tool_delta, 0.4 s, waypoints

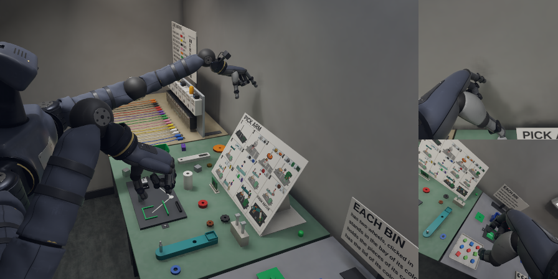R -110 424 561, 0 100 0, 93 0 37, 23, tips 14 21 124, 15 74 125, 6 43 74, -10 40 66, -21 39 59. L 164 445 1300, 45 86 -23, -73 21 -65, 72, tips 15 12 123, 15 -105 124, 6 -43 75, -10 -40 66, -21 -39 60. Base. Camera 788, 1 47 88, 100 -1 0

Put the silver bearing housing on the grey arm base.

R500500500500500500501t500500500i500500500m500500499r500500500l500500500 L489506520500500500481t500488502i500517502m500500500r500500500l499500500 B500500500
